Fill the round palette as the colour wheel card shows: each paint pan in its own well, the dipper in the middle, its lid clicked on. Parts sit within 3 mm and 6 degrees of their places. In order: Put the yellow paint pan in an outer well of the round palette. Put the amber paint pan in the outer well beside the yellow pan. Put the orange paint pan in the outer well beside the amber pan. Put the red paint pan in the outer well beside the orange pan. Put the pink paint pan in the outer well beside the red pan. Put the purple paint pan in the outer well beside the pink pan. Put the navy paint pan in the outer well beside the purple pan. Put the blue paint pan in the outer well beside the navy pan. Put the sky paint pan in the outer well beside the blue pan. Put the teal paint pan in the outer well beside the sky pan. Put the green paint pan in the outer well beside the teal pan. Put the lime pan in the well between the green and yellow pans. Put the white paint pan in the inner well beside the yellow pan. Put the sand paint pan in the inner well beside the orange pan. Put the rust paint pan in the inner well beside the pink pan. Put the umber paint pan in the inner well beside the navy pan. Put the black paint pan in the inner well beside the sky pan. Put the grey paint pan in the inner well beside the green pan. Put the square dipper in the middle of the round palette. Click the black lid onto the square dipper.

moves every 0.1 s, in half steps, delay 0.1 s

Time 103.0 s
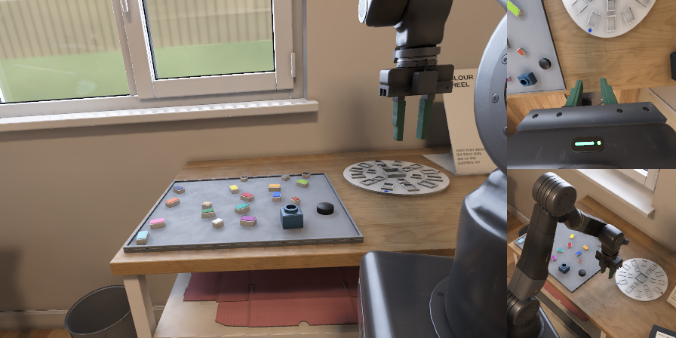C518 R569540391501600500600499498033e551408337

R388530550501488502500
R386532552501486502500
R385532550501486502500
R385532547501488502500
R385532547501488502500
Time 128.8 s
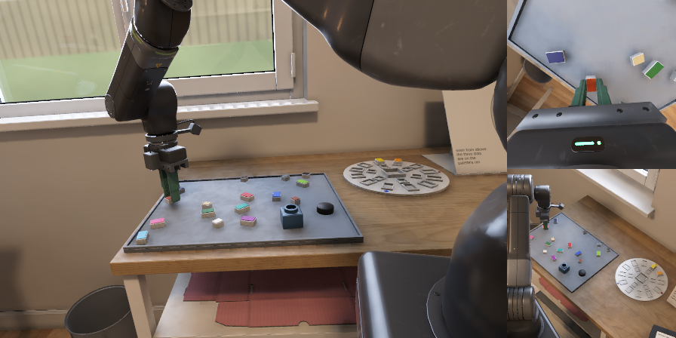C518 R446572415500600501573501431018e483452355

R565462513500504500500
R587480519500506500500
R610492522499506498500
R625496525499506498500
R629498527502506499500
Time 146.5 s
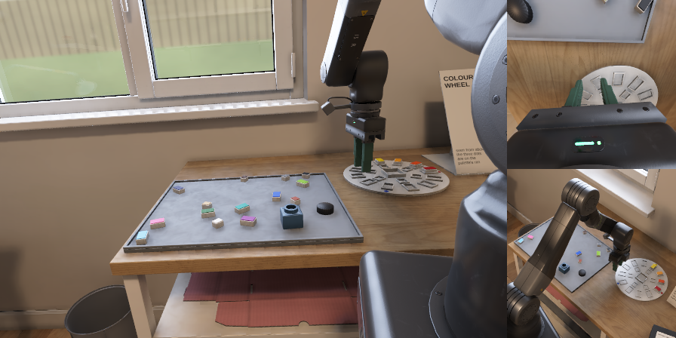C518 R559565423501600500492500600033e545432368

R370498461498492501500
R370498461501494502500
R370500458501494502500
R373500459500492503500
R372500457498492501500
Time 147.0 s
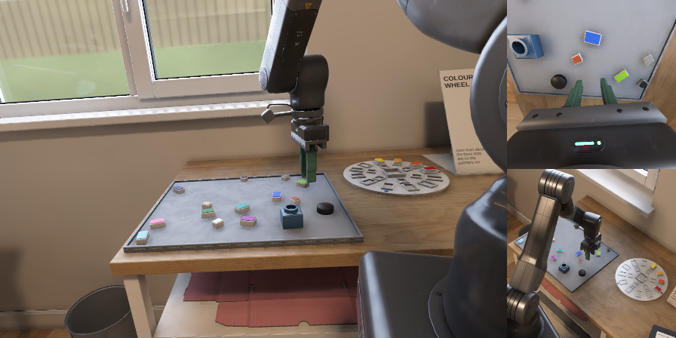C518 R523565412501600500486500599033e524429361

R370500458498494501500
R370500458500494500500
R370498458501492502500
R368496459500492503500
R370498458498494501500
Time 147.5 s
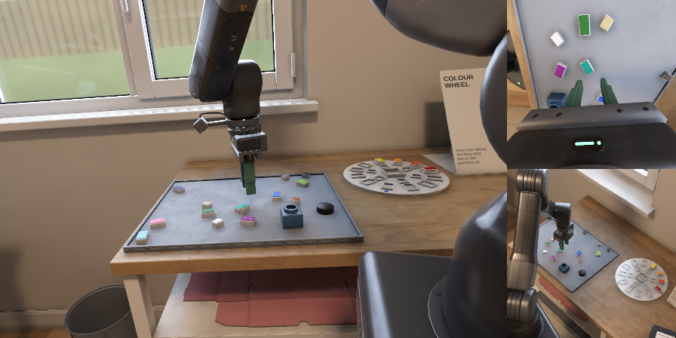C518 R489565402501600500479500598033e504430352

R371500460500494500500
R377502461501494502500
R391508465500494503500
R407514470498494501500
R430518478
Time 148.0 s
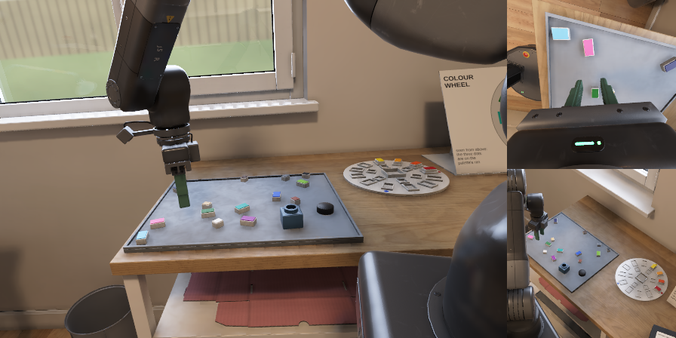C518 R455566392501600500473500596033e487436343

R452518484501498502500
R478514491
R492510496
hold
hold
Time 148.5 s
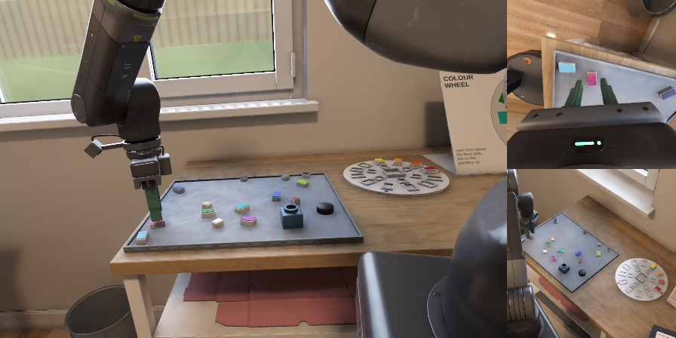C518 R444570388501600500471500596033e480441341

hold
hold
hold
R504498499
hold
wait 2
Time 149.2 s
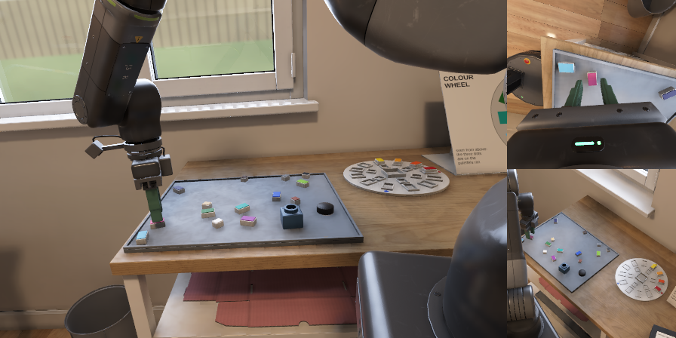C518 R444571388500600500471500596033e480441341

R500510500
R498518501
R498520501
R500514500
hold
R502502499
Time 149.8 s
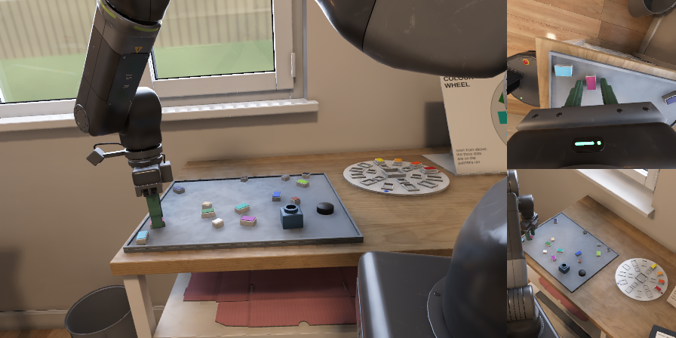C518 R444575389500600500471500596033e479444342

R502500499500500500481
hold
hold
hold
hold
hold
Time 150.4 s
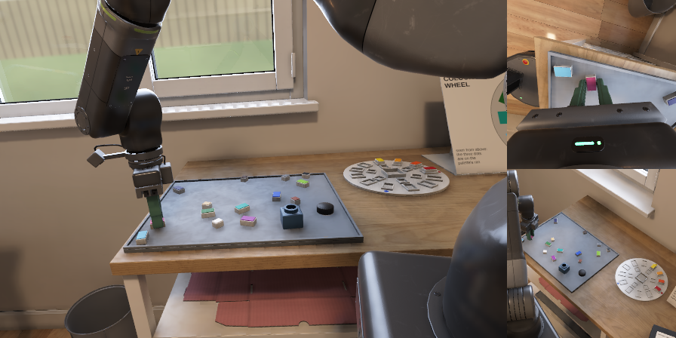C518 R444575389501600500471500596019e479444342

hold
R500498500500500500495
hold
R502498499
hold
R502496499
R503482500
R507466500
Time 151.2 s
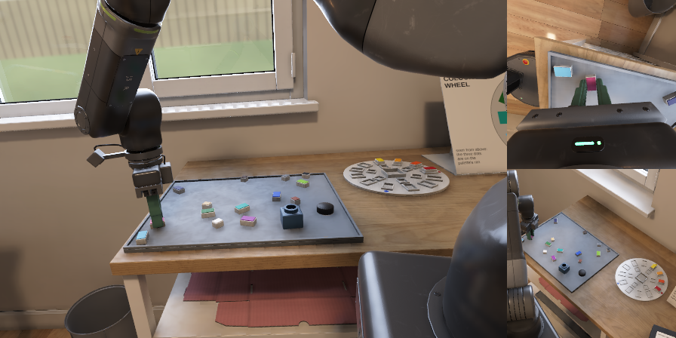C518 R444575389501600500471500596018e479444342

R522450503500502500500
R540446507500506500500
R565460516500510500500
R589482520500512500500
R609494525500514500500
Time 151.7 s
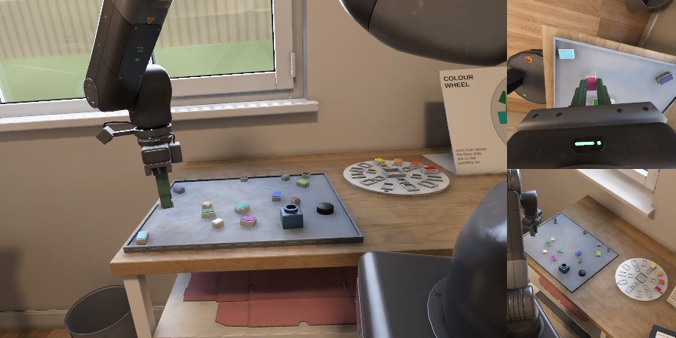C518 R452564391500600500475500597018e487435341

R623496527500518500500
R630498529500520500500
R630498529500518500500
R630498529499518498500
R630498529500518497500
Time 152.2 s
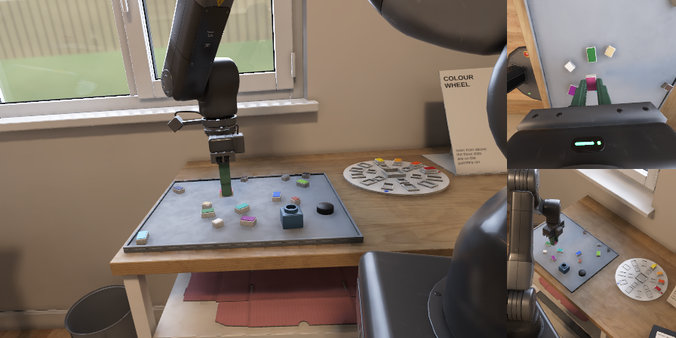C518 R484564398499600500491500600018e503429349

R630500529502518499500
R630498529502518499500
R630498529500520500500
R629498530500520500500
R627498529502518499500
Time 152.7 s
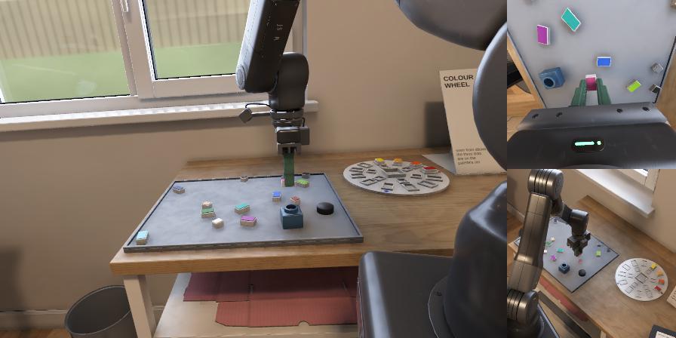C518 R518563406500600500508500600018e522426357

R629498527500518497500
R630498529500518497500
R630496532500518500500
R630496529500518500500
R630498529502520499500
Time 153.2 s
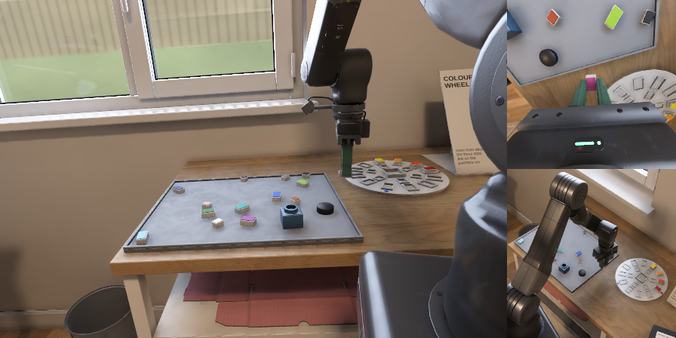C518 R552563414500600499525501597018e542428364

R629500527500520497500
R629500527500518497500
R629500527502518499500
R626504527500518500500
R612512525500516500500
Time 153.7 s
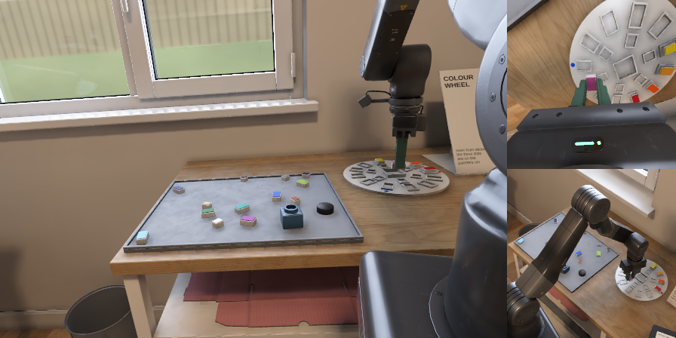C518 R590563422500600500543500590018e566435369

R594524521502514499500
R569530515502510499500
R547530509502506499500
R524524505
R508518501
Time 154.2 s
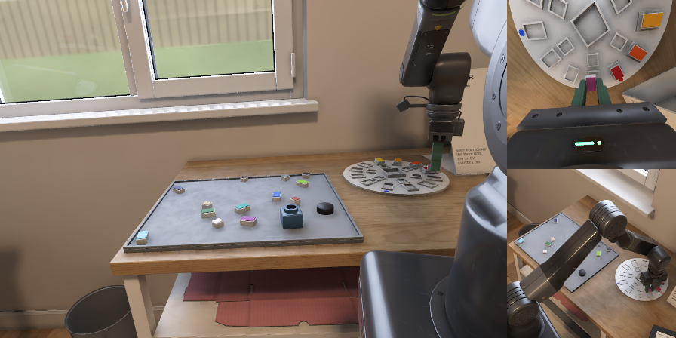C518 R610570427500600500551500586018e576443373

R500510500
R499502498500502500500
hold
hold
hold
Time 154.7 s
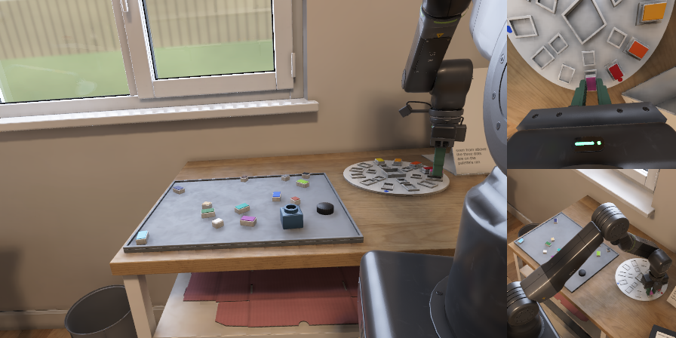C518 R611572427500600500552500585018e577445374

hold
R497498500
hold
R496498498
hold
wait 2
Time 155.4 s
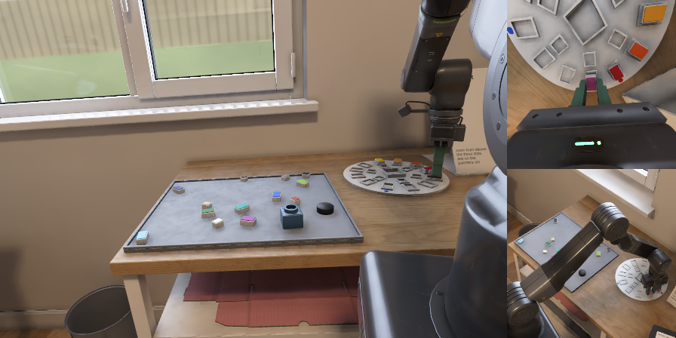C518 R610572427500600500552500585018e577445374

R500504500
R498508501500498500500
R497510500
R499508498
R500506497
hold
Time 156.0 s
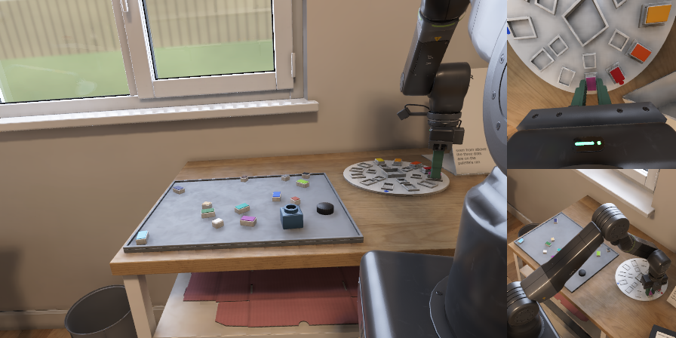C518 R610575427500600500551500586018e577446375

hold
R499498498500500500515
R499498498500500500508
hold
hold
hold
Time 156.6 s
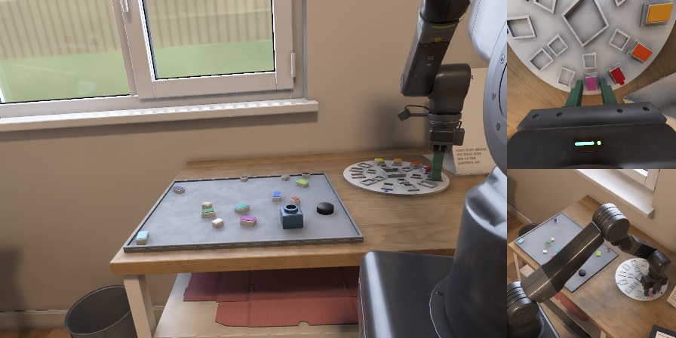C518 R610575427500600500551500586033e577446375

hold
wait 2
R498480497500500500507
R492460496
R478442491
R461438485500498500500
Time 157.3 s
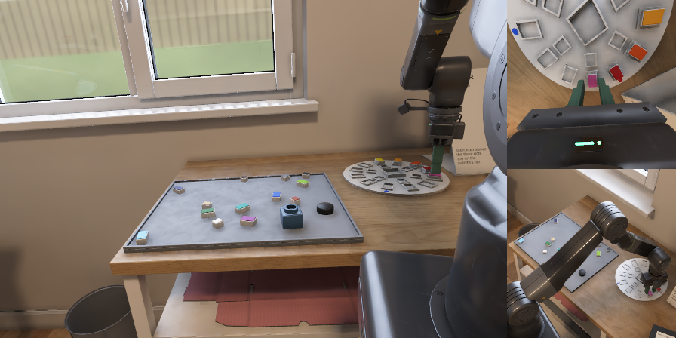C518 R609569427500600500551500586027e576444374

R435454477
R413480468500496500500
R395496462499496498500
R384498457500494500500
R379498454500494500500
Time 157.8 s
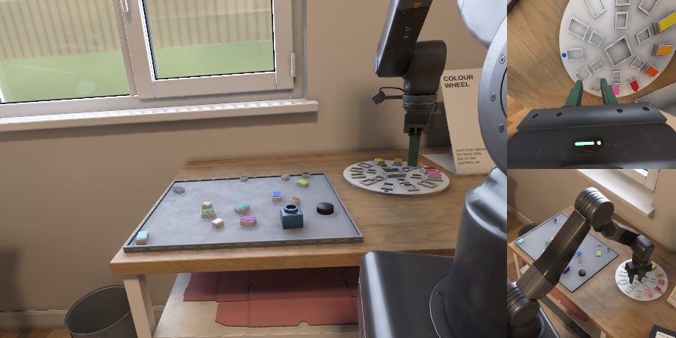C518 R588562420501600500549500587033e564432367

R379498454500496500500
R380498455498496501500
R380500455498494501500
R383500456501494502500
R383498456501494502500
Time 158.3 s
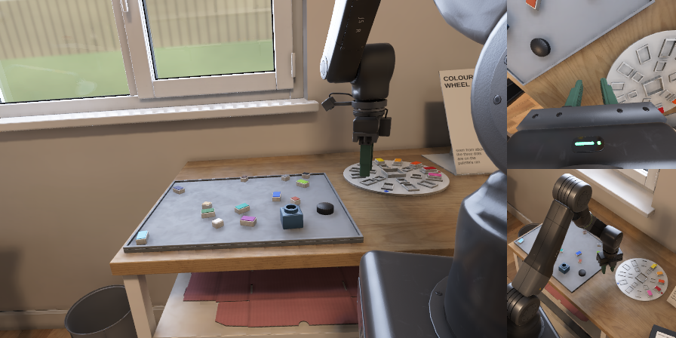C518 R556562408501600500544500590033e545425361

R382498454
R382500454498496501500
R380498455498494501500
R380498458498494501500
R380502455501494502500
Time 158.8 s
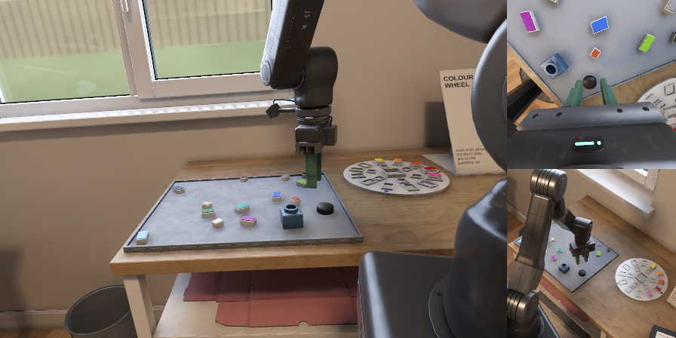C518 R524562397501600500540500592033e526422353

R383506456501494502500
R393514458
R408524465498496501500
R431530475
R454530482
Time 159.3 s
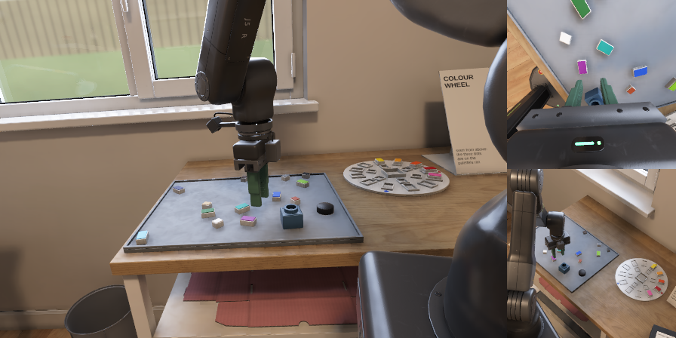C518 R496566387501600500536500593033e508424346

R476522491
R492516496
hold
hold
hold
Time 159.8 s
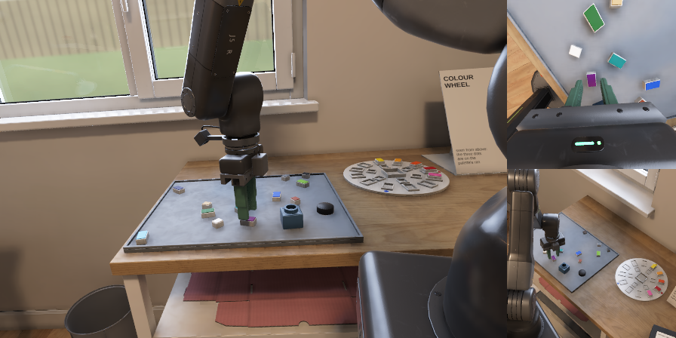C518 R491571385501600500536500593033e502428347

hold
hold
hold
R504500499
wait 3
R500508497
R499516498
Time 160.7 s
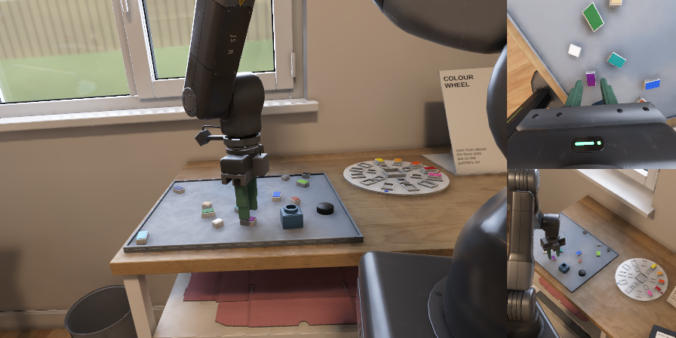C518 R492571385500600500536500593033e502428347

R500518500
R502514499
R502508499
R502502499
hold
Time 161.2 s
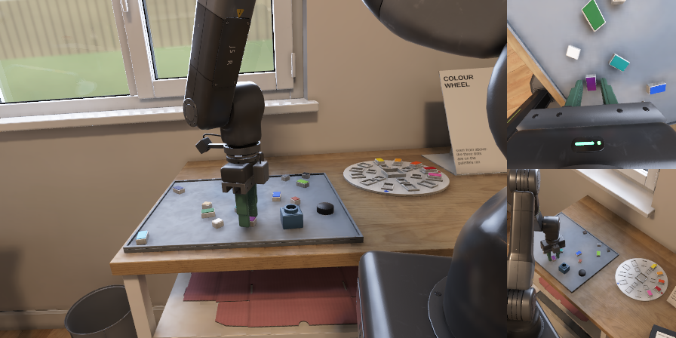C518 R491575385501600500536500593033e500431349

R502498499500500500481
hold
hold
hold
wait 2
R502500499501500502495
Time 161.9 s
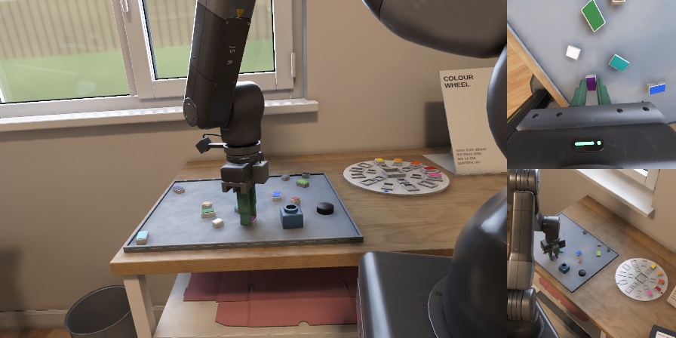C518 R491575385501600500536500593018e500431350

hold
hold
R503482498
R507464500500502500500
R524450505500504500500
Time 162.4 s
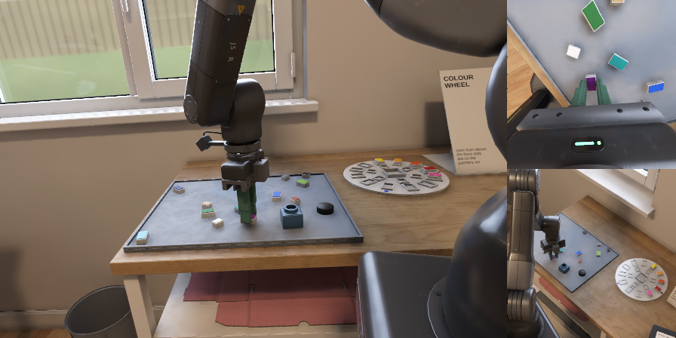C518 R492573385500600500536500593018e501430349

R544446512500508500500
R571460521500514500500
R593480527500518500500
R609492535500520500500
R618496536500520500500
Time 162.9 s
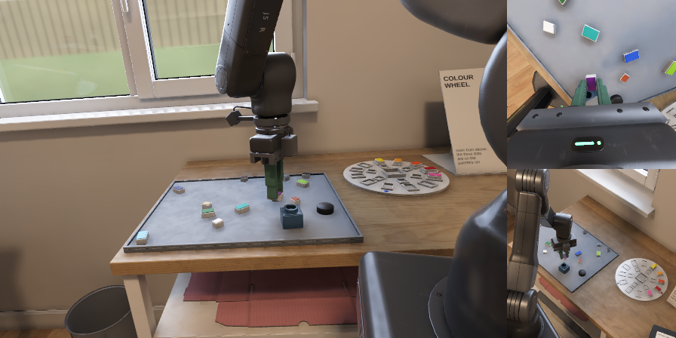C518 R509563390499600500546500589018e513422348

R623500537500522497500
R623502537500522497500
R622500535502522499500
R624500534502522499500
R622498535502522499500
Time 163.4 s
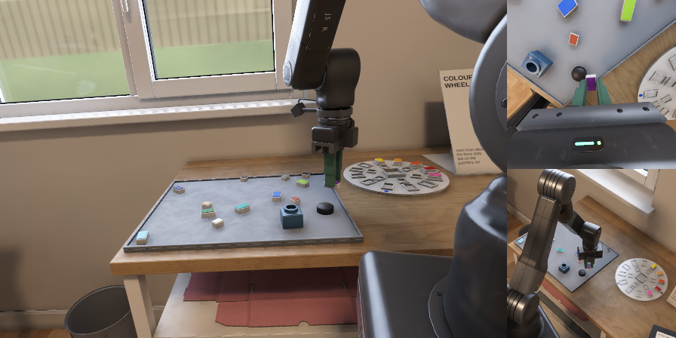C518 R541563400499600500563500578018e532423356

R622498538499522498500
R623498537499522498500
R626500537502522499500
R623500537502524499500
R621504536502522499500
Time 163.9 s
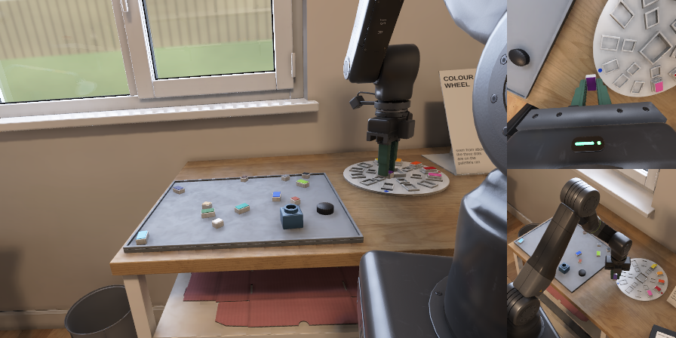C518 R574563410499600500578500563018e553426363

R614514534500520497500
R600524529499518498500
R574530521500514500500
R549532515502510499500
R526526508
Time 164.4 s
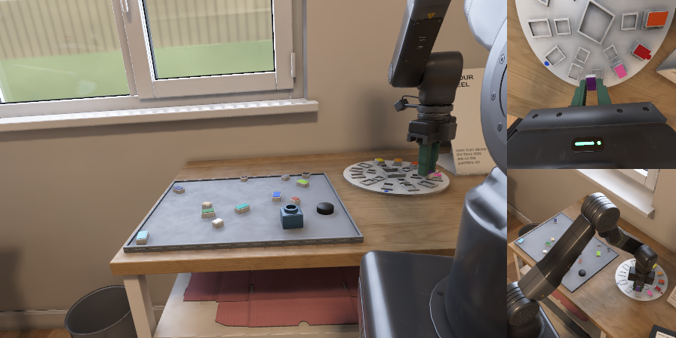C518 R600569418499600500587501550018e570436369

R510518503
hold
hold
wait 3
R497498500
hold
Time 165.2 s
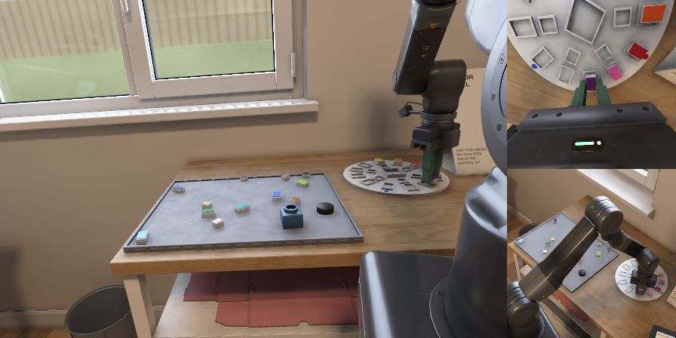C518 R602572419500600500587500549018e572439372

hold
hold
R498504497500502500500
R496508498
R497510500
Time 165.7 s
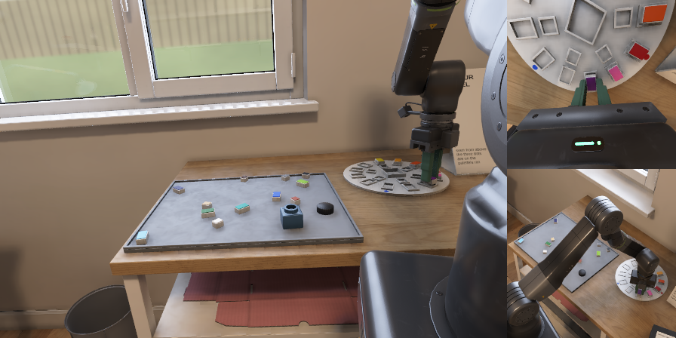C518 R601573419500600500588500548018e572440372

R500508500
hold
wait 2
R499500498500500500515
R499500498500500500508
hold
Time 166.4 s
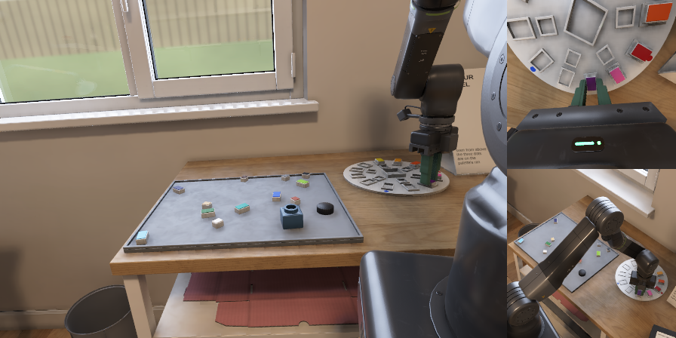C518 R601575419500600500588500548018e572441373

hold
hold
hold
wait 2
R499480498500500500507
R493460498
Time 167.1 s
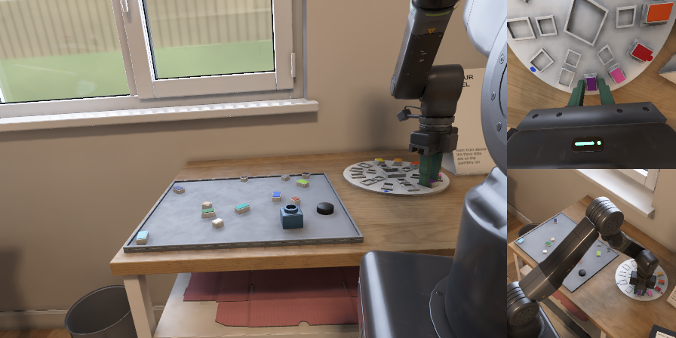C518 R601574419500600500588500548026e572441373

R477442500
R458440502500498500500
R434456505500496500500
R409480506500494500500
R389494509500492500500
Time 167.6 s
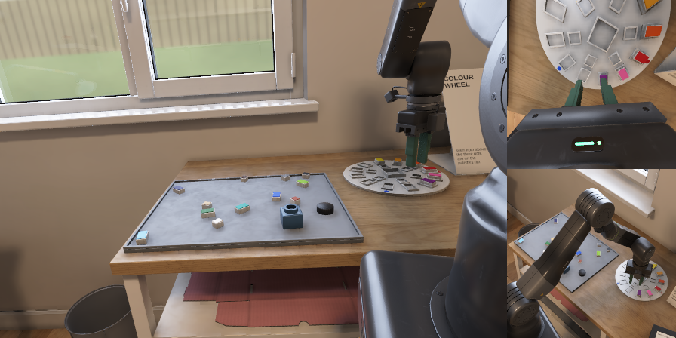C518 R590562420500600500587500550033e566432367

R374496510500492500500
R367498511500492500500
R367500511501492502500
R367500511501492502500
R367498511500492503500
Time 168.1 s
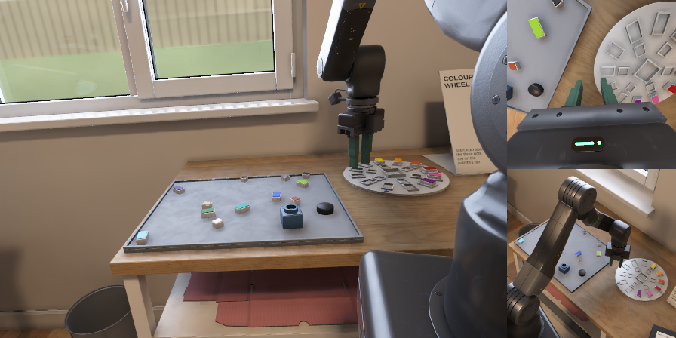C518 R557562423501600500583499556033e546430367

R367498511498492501500
R369500509500492500500
R369500509501492502500
R367500511501492502500
R367500511501492502500
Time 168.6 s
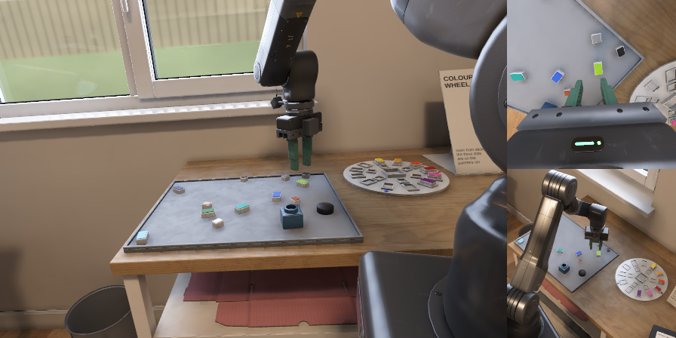C518 R521562426501600500579500562033e526433366

R366500509500492500500
R369496509500492503500
R372498507500492503500
R373498509501492502500
R370500511500492500500
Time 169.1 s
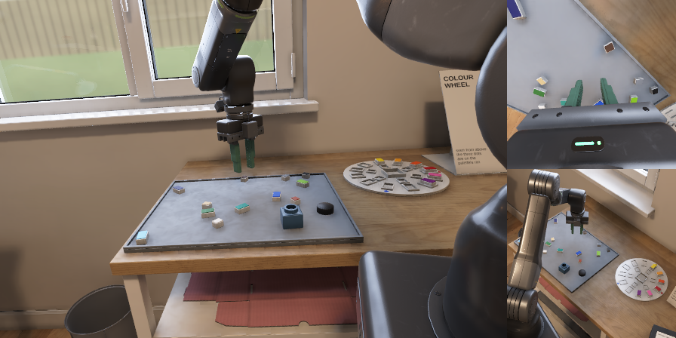C518 R482562430500600500573500568033e504442364

R368500512500492500500
R373504511501494502500
R388512508501494502500
R405522504501494502500
R431528502
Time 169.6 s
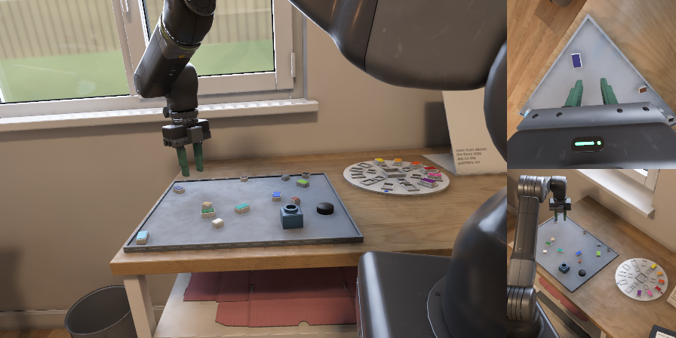C518 R453564433501600500569499572033e490454363

R454528502500498503500
R477522500
R492514499500498500500
R499504498
hold
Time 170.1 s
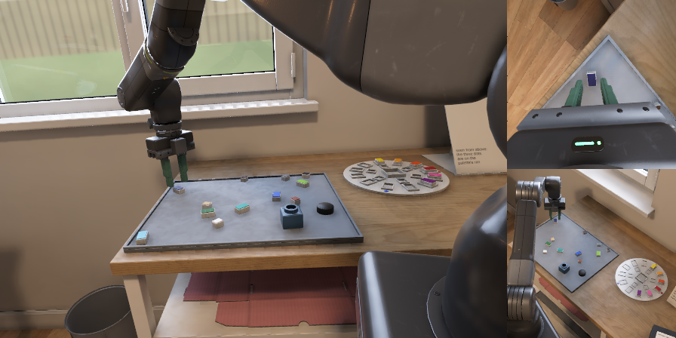C518 R444570434501600500568500573033e484465364

hold
hold
hold
R503498498
hold
R503498498
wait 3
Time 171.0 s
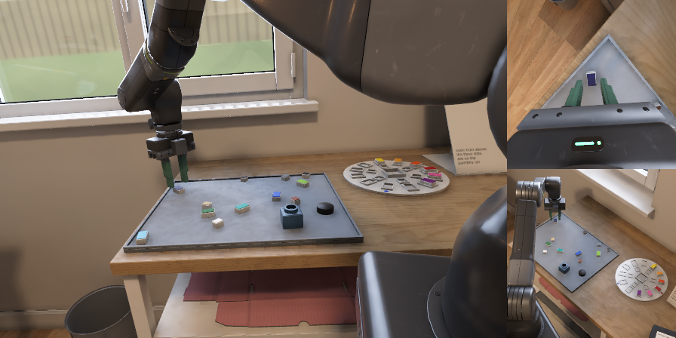C518 R444571433501600500568500573033e484465364

R500508500501502502500
R498516501
R500520500
R502514499
hold
hold
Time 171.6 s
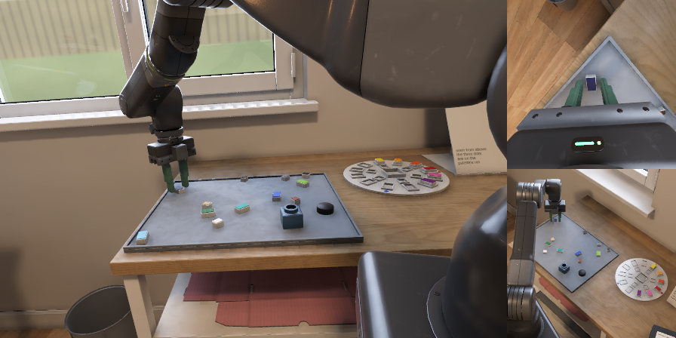C518 R444575434500600500568500573033e483467365

R500498497500500500481
hold
hold
R502498499
hold
